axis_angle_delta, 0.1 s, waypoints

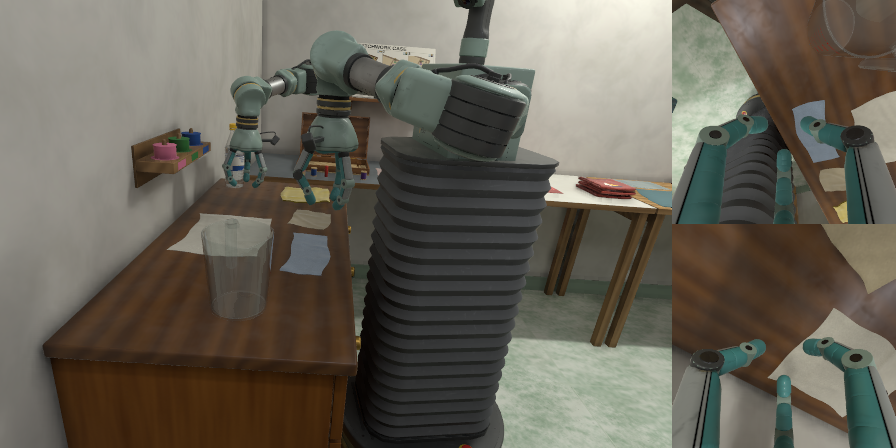R 577 -142 247, 4 -1 -100, 3 100 -1, 49, tips 0 -32 146, 29 16 146, -28 16 146. L 394 299 339, -1 0 -100, 100 -3 -1, 43, tips 0 30 147, 26 -15 146, -26 -15 146. Base. Camera 491 1032 565, -15 -93 -35, -99 13 7

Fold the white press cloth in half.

right position: 0.6 1.0 -1.7; rotation: -0.19 -0.41 0.89 1.6; gripper: 4.1; thumb: 0.0 0.2 0.0; index: -0.2 -0.1 0.0; middle: 0.2 -0.1 0.0
left position: 3.9 -3.6 -1.8; rotation: 0.01 -0.01 1.00 23.5; gripper: 4.4; thumb: 0.0 0.0 -0.1; index: 0.0 0.0 0.0; middle: 0.0 0.0 0.0
base: 0.0 0.0 0.0
